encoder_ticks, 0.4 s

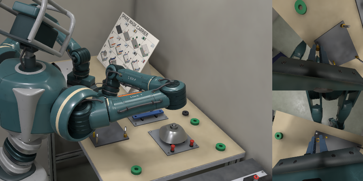R joints 103 38 -102 126 -60 86 -102, 251 -117 96, -42 -4 -91, -11 99 0, 13. L joints 115 26 -110 126 -76 71 -70, 316 65 91, 0 0 -100, 29 -96 0, 13. Torso joints 351. Base. Camera -671 -1014 1002, 68 54 -50, 65 -76 6
3217,2478,892,3485,1370,3023,883,13,3357,2349,800,3478,1189,2858,1252,13,351,0,0,2048

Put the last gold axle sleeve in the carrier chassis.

3211,2491,889,3530,1358,3005,912,0,3347,2336,794,3489,1171,2846,1278,0,351,0,0,2048
